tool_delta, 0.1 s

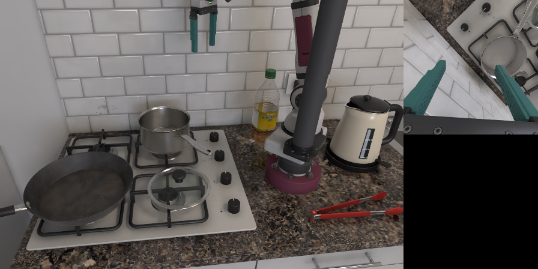R 9 288 982, 0 100 0, -62 0 -79, 80. Camera 652, 1 54 84, 100 -1 0

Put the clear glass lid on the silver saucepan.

R509519508
